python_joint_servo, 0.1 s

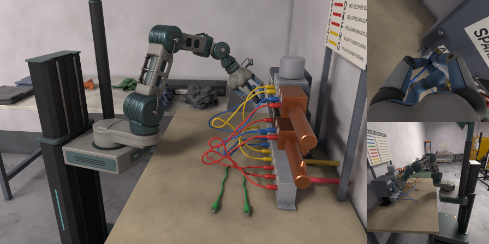R joints 6 -74 21 93 39 36 115, 567 359 167, 60 13 -79, 20 -98 0, 3, tips 0 -11 158, 24 0 159, 0 11 157, 23 0 98. Torso joints 554. Base. Camera 758 -962 601, -34 86 -38, 93 36 -2
arm.servo_j([0.100, -1.292, 0.358, 1.623, 0.682, 0.631, 2.002])
arm.gripper.move(0.003)
arm.move_thumb(0.000, -0.011, 0.158)
arm.move_index(0.024, 0.000, 0.159)
arm.move_middle(0.000, 0.011, 0.157)
arm.move_ring(0.023, 0.000, 0.098)
torso.move(0.554)
base.move(0.000, 0.000, 0.000)

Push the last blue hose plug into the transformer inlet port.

arm.servo_j([0.100, -1.286, 0.364, 1.619, 0.677, 0.632, 2.001])
arm.gripper.move(0.000)
arm.move_thumb(0.000, -0.007, 0.156)
arm.move_index(0.024, 0.000, 0.157)
arm.move_middle(0.000, -0.003, 0.149)
arm.move_ring(0.023, 0.000, 0.099)
